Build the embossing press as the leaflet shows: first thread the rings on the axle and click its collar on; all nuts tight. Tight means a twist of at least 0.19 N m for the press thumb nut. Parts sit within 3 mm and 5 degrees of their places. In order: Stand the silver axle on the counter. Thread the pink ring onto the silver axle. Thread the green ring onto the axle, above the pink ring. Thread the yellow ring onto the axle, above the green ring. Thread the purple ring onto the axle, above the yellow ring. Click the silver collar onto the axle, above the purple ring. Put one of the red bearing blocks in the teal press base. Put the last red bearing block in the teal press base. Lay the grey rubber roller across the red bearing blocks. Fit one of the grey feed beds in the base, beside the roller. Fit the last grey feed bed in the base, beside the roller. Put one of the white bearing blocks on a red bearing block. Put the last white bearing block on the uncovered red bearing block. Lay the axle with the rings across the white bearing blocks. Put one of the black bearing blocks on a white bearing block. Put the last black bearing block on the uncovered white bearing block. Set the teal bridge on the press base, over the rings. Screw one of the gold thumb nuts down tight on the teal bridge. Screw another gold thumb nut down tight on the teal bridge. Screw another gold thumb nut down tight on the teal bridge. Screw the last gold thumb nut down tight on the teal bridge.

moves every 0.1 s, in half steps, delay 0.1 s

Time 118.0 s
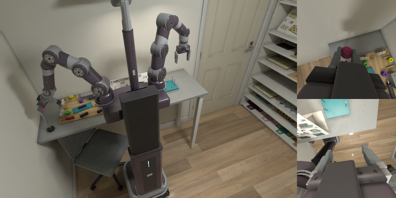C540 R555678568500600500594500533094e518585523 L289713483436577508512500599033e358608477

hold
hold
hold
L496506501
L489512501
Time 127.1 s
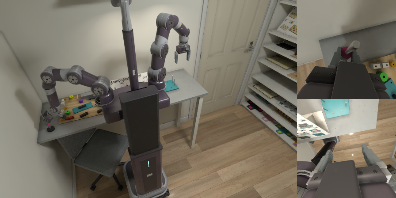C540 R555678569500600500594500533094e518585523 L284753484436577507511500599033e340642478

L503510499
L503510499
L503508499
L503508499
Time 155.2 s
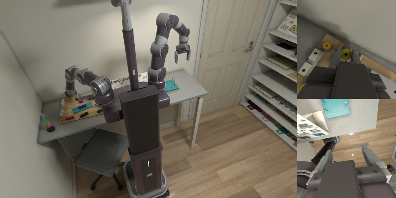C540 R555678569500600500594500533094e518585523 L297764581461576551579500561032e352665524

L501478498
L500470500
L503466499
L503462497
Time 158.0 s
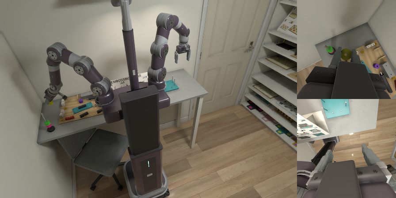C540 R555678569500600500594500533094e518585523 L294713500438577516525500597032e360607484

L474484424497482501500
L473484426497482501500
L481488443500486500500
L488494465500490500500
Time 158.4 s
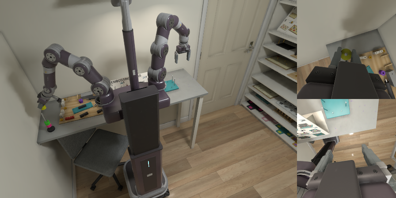C540 R555678568500600500594500533094e518585523 L289711485436577509513500599032e360606478

L488504484
L486514498
L485518501
L485516501
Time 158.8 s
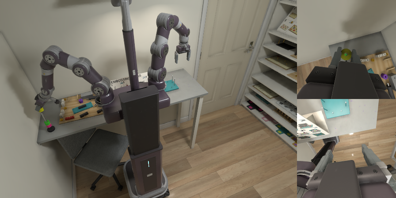C540 R555678569500600500594500533094e518585523 L286713483436577507511500599032e357609477

L489514501
L491512501
L493510502
L496504501
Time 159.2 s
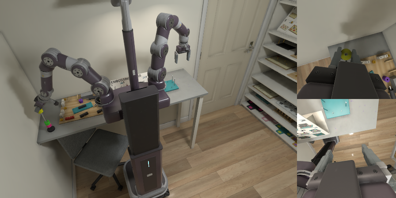C540 R555678568500600500594500533094e518585523 L283717484436577507511500599032e354612477

hold
L500500500
hold
L503498499
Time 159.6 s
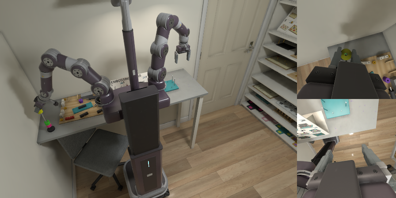C540 R555678569500600500594500533094e518585523 L283717484436577507511500599032e354613477

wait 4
L502498501
hold
L502498501
L502498501
hold
hold
hold
L502502501501500503500
L502504501
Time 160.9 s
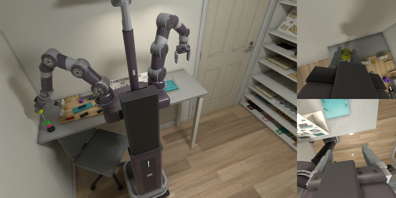C540 R555678569500600500594500533094e518585523 L283717484436576507511500599032e354613478

L503504499
L501502498
L500502500
L502502501
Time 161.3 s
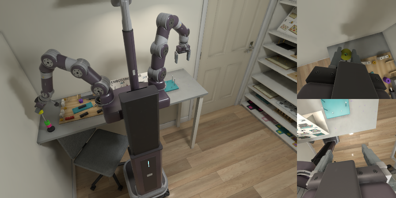C540 R555678569500600500594500533094e518585523 L283718484435576507511500599032e353614477

L502502501
L503502499
L503502499
L503504499
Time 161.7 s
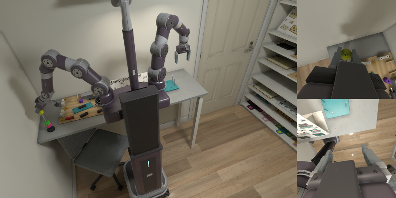C540 R555678569500600500594500533094e518585523 L283719484435576507511500599032e353614478

L502504501
L502504501
L500502500
L500502500
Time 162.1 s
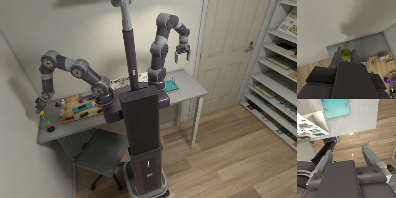C540 R555678569500600500594500533094e518585523 L283721484435576507511500599032e352615478

L501502498
L503502499
L502502501
L502504501
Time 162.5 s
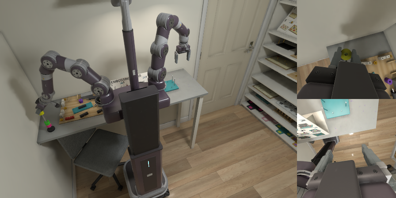C540 R555678569500600500594500533094e518585523 L283721484435576507511500599032e352616478

L501506498
L501508498
L503510499
L503510499
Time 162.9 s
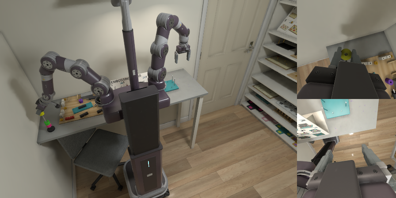C540 R555678569500600500594500533094e518585523 L283723484435576507511500599032e351617478

L503508499
L502508501
L500508500
L501508498
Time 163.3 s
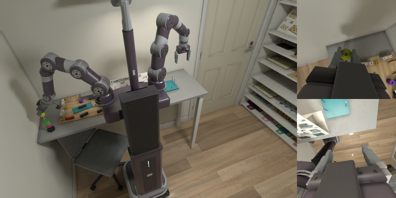C540 R555678569500600500594500533094e518585523 L283726484435576507511500599032e350619478

L503508499
L502510501
L500510500
L501508498
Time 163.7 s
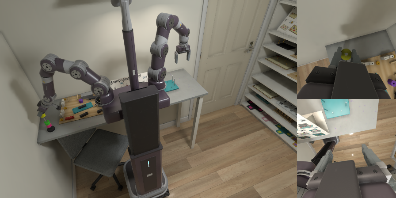C540 R555678569500600500594500533094e518585523 L283728484435576507511500599032e348621478

L503508499
L502508501
L502508501
L503508499
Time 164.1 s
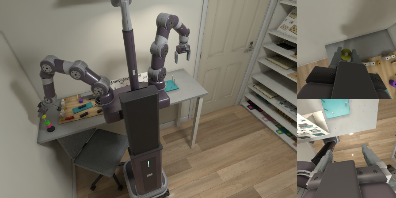C540 R555678569500600500594500533094e518585523 L283730484435576507511500599032e348623478

L501510498
L500510500
L502508501
L503508499
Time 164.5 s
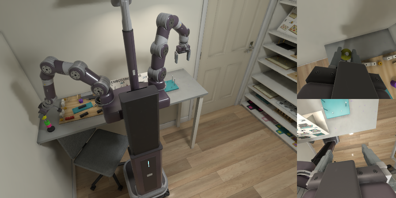C540 R555678569500600500594500533094e518585523 L283733484435576507511500599032e347625478

L503508499
L500508500
L500508500
L503508499
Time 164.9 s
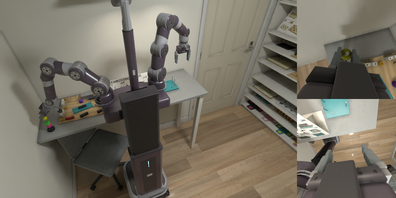C540 R555678569500600500594500533094e518585523 L283735484435576507511500599032e346627478

L503508499
L500510500
L500510500
L500508500
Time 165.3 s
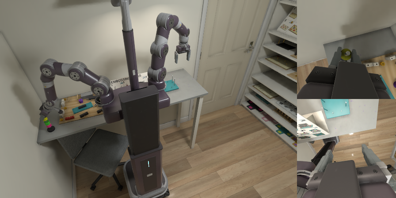C540 R555678569500600500594500533094e518585523 L283738484435576507511500599032e345629478

L501508498
L503508499
L503508499
L500508500
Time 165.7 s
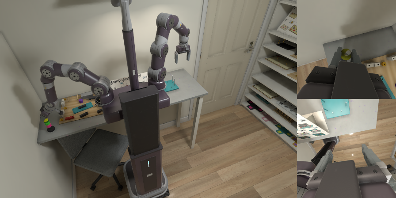C540 R555678569500600500594500533094e518585523 L283740484435576507511500599032e344631478

L500508500
L502508501
L503506499
L503502499
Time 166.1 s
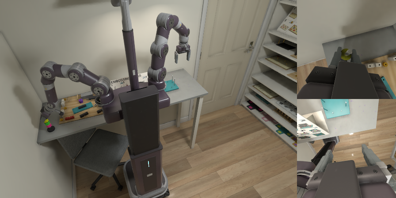C540 R555678569500600500594500533094e518585523 L283742484435576507511500599032e343633478

L503502499
hold
L500502500
L500502500
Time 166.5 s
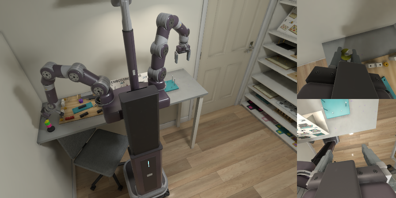C540 R555678569500600500594500533094e518585523 L283743484435576507511500599032e343634478

L501502498
L503498499
hold
L500498500
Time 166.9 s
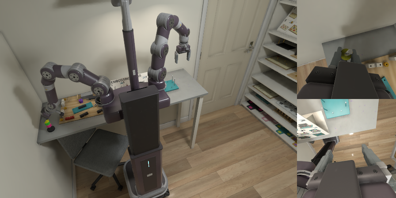C540 R555678569500600500594500533094e518585523 L283743484435576507511500599032e343634478

hold
hold
hold
L501498498500500500516
hold
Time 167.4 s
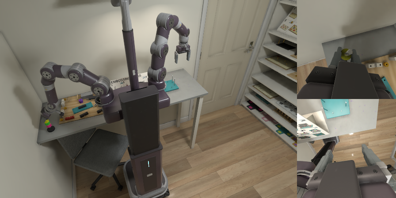C540 R555678569500600500594500533094e518585523 L283743484435576507511500599034e343634478

hold
L502498501
L504498501
L509498499
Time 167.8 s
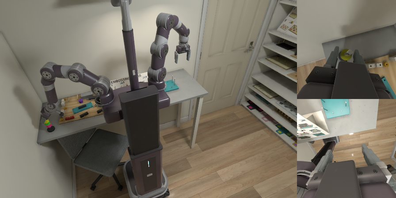C540 R555678569500600500594500533094e518585523 L283743484435576507511500599048e343633478

L516498497
L525494495
L535490497
L544488493
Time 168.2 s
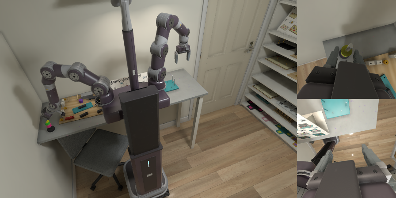C540 R555678569500600500594500533094e518585523 L288742483435576507511500599048e344631478

L546486494
L539484496
L528486497
hold
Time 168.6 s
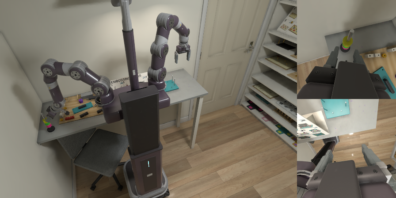C540 R555678569500600500594500533094e518585523 L296739482435576507511500599048e347627477

hold
hold
hold
hold
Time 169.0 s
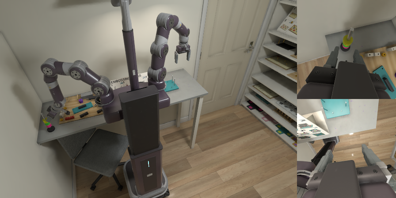C540 R555678569500600500594500533094e518585523 L296739482435576507511500599048e347627477

L512498516500504500500
L522498537500510500500
L530496556500516500500
L535496568500518500500
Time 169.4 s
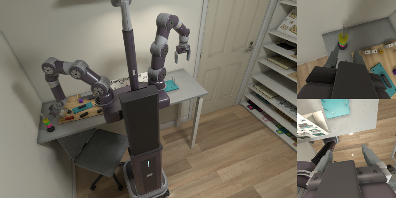C540 R555678568500600500594500533094e518585523 L300739490436576512518500598048e348626482

L537496573500520500500
L539498574500520500500
L540498572501520498500
L538500571501522498500
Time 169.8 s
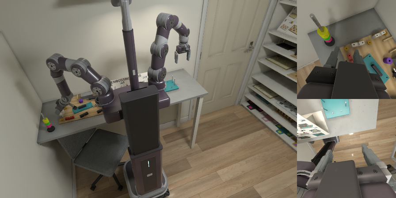C540 R555678569500600500594500533094e518585523 L309738506439576520532501595048e351625492

L533504572501522498500
L530510575502522501500
L524518575502522501500
L518522575500524500500
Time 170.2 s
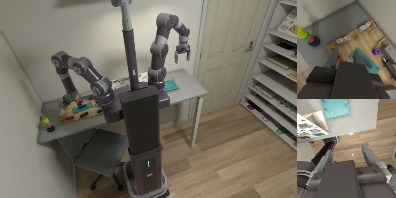C540 R555678569500600500594500533094e518585523 L315741522443576530547501588048e354628502

L518524575501524498500
L517526577503522499500
L516526575502522501500
L516526573502522501500
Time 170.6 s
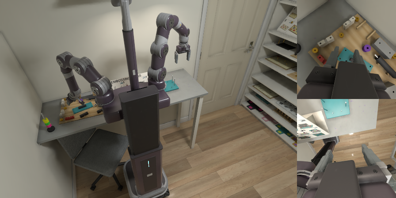C540 R555678569500600500594500533094e518585523 L319747539449577539561500579048e356634511

L516526573500522500500
L516526573500522500500
L516526573502522501500
L517526571503522499500
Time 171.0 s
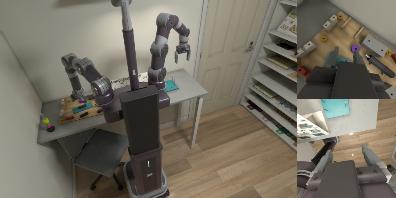C540 R555678569500600500594500533094e518585523 L322753556456577547573501568048e358641520

L512518552501518498500
L507510530500510500500
L503502511
L502500501502502501500
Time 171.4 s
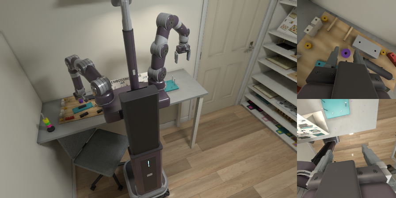C540 R555678569500600500594500533094e518585523 L324756564460577550579500562048e359645523

hold
hold
hold
hold
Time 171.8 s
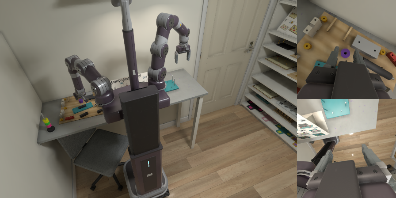C540 R555678569500600500594500533094e518585523 L324757564461576551579500561048e359645523

hold
L499496497
hold
hold
hold
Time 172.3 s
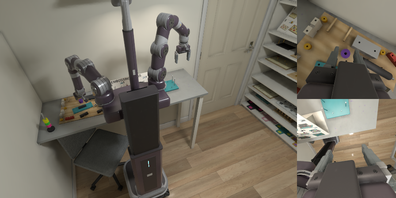C540 R555678569500600500594500533094e518585523 L324756564461576551579500561048e359645523

L501502498
L501506498
L501508498
L501508498
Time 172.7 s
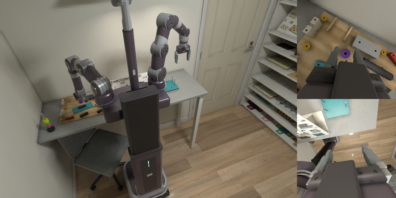C540 R555678569500600500594500533094e518585523 L324758564461576551579500561048e359646523

L501508498
L503510499
L501508498
L501508498
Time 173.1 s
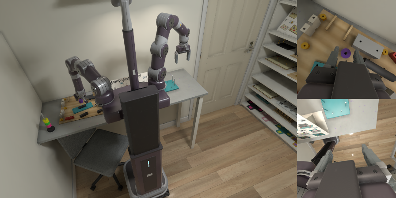C540 R555678569500600500594500533094e518585523 L324760564461576551579500561048e359648524

L501510498
L501510498
L501508498
L501508498501500498500
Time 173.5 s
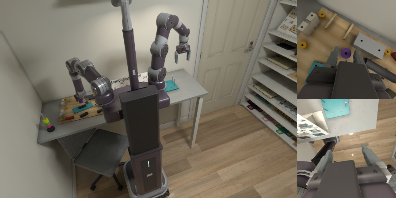C540 R555678569500600500594500533094e518585523 L324762564461576551579500561048e358651524

L501508498
L501508498
L501508498
L500508500
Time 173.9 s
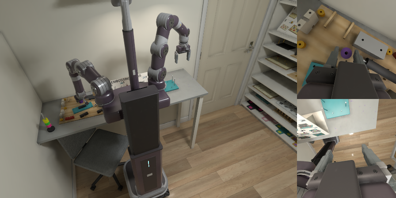C540 R555678569500600500594500533094e518585523 L324765564461577551579499561048e358653524

L500510500
L501510498
L501506498
hold
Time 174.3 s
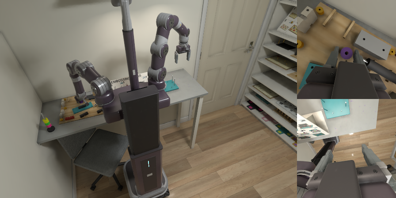C540 R555678569500600500594500533094e518585523 L324767565461577551579499561048e358655524

hold
hold
L501498498500500500460
L501498498500500500460
L501498498500500500460
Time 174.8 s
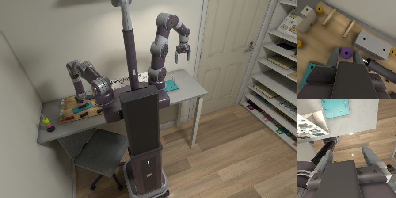C540 R555678569500600500594500533094e518585523 L324767565461577551579499561034e358655524

L501498498500500500490
L501498498500500500490
L501498498500500500490
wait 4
L501492498
L501486498
L501478498
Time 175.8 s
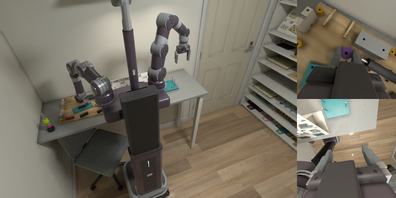C540 R555678569500600500594500533094e518585523 L324766565461577551579499561035e358654524

L501472498
L501466498
L501462496
L499462489500496500500
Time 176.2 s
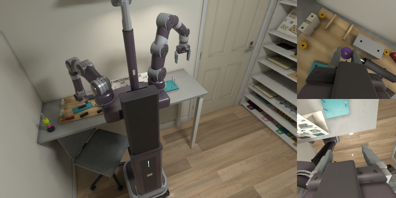C540 R555678569500600500594500533094e518585523 L324759564461577551579499561035e359647523

L497462478500494500500
L494450467499492502500
L492440460499488502500
L490440453500486500500
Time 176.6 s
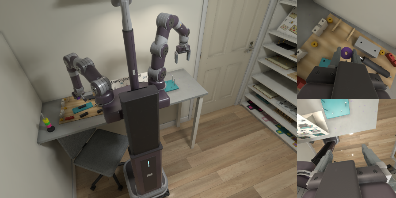C540 R555678569500600500594500533094e518585523 L322748558457577548575500566035e360637519

L486446447500484500500
L481452443500482500500
L475458439500482500500
L473462434500482500500
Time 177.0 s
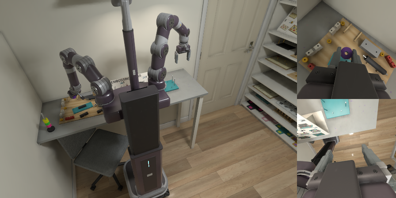C540 R555678569500600500594500533094e518585523 L319738546452577543566500575035e360626511

L474462433500482500500
L475462433500482500500
L475462433499480502500
L474462433499480502500
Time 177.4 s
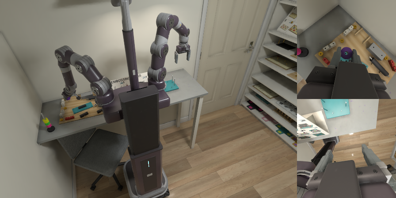C540 R555678569500600500594500533094e518585523 L313730531446576536555500583035e360618502

L474462433500482500500
L474462433498482499500
L474464433498480499500
L470468431500480500500
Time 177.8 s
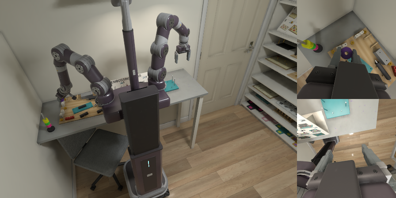C540 R555678569500600500594500533094e518585523 L307722517442577528543500590035e361612493

L468472431500480500500
L466476430500480500500
L464480429499480502500
L462484431497480501500
